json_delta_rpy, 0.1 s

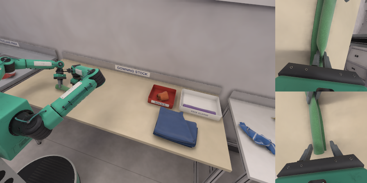R 641 -52 72, 2 25 -97, 100 -2 2, 61. L 637 123 32, -52 -22 -82, -85 3 53, 11. Base. Camera -243 -822 901, 76 17 -62, 27 -96 7

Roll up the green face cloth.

{"right": {"position": {"x": -1.8, "y": 0.1, "z": 0.0}, "rotation": {"roll": -0.1, "pitch": -1.5, "yaw": 0.0}}, "left": {"position": {"x": 0.5, "y": -0.1, "z": -0.4}, "rotation": {"roll": 0.2, "pitch": 3.0, "yaw": -0.2}, "grip": 0.06}}
